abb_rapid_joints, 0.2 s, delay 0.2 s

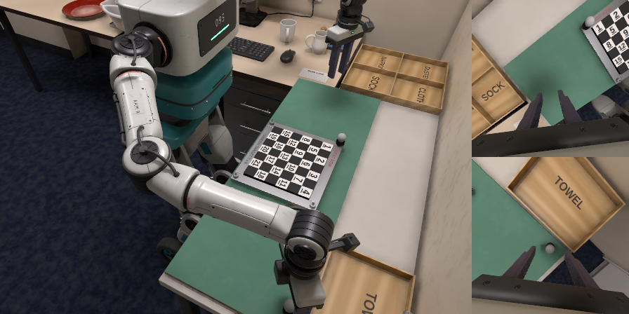R joints 77 50 -75 54 -100 89 -32, 562 -467 75, 0 0 -100, 57 -82 0, 76. L joints 80 64 -74 109 -92 98 17, 429 313 147, 1 -1 -100, -48 -88 0, 40. Torso joints 359. Base. Camera 586 -760 788, -32 62 -72, 89 45 -1
T_ROB_R: MoveAbsJ [77.0,49.6,-74.7,54.1,-99.9,89.3,-31.5], vmax, fine, tool0;
T_ROB_R: g_MoveTo 75.8;
T_ROB_L: MoveAbsJ [80.5,63.6,-74.2,109.5,-91.6,97.7,16.6], vmax, fine, tool0;
T_ROB_L: g_MoveTo 40.3;
Set_torso [359.1];
Set_base [0.0,0.0,0.0];

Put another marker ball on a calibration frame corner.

T_ROB_R: MoveAbsJ [77.0,49.6,-74.7,54.1,-100.0,89.3,-31.5], vmax, fine, tool0;
T_ROB_L: MoveAbsJ [80.3,65.6,-74.0,109.8,-91.5,98.0,13.9], vmax, fine, tool0;
Set_base [-0.1,0.0,0.0];
